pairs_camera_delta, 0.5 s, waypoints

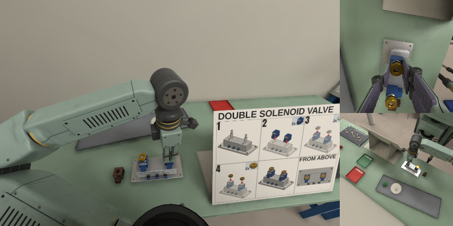R -5 136 415, 0 77 64, 23 63 -74, 25. Base. Camera 474, 0 -77 -64

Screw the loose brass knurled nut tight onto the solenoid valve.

position x=+1 y=+0 z=+0 rotation rx=-0.2 ry=+49.1 rz=+40.6 grip=-4 | base forward=+0 left=+0 turn_left=+0.0
